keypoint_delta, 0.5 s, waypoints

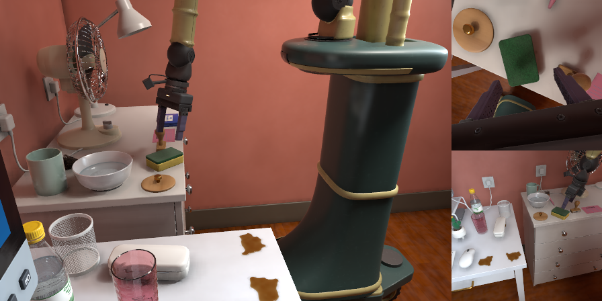R -168 363 950, -19 97 -18, -70 -1 71, 82. Camera 1252, 0 41 91, 100 1 0

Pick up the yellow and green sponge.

R495533479
